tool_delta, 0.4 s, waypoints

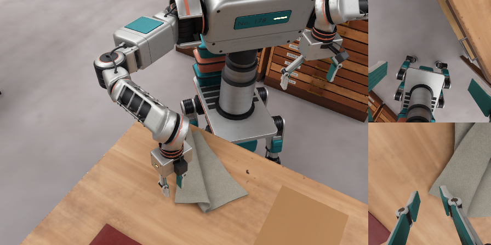R -30 939 588, 0 100 0, 79 0 61, 40. L 386 778 863, 0 100 0, -97 0 -24, 144. Camera 1009, 0 74 67, 100 0 0

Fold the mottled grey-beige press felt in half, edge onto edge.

R485504549501500494500 L500500500
